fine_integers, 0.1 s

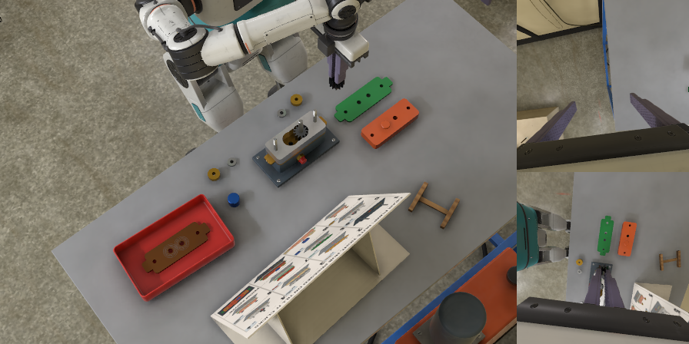R 440 -56 1133, 0 0 -100, 100 -5 0, 9. L 494 453 1059, 0 0 -100, 0 -100 0, 128. Base. Camera 1082 -727 2562, -36 24 -90, 65 76 -6
44042,-5557,113251,22748,21654,69,900,49351,45289,105874,31409,14,9,12800,0,0,0

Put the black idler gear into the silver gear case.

43949,-9531,113255,22763,21649,-12,27,49338,45296,105868,31419,16,12,12800,2,1,-2
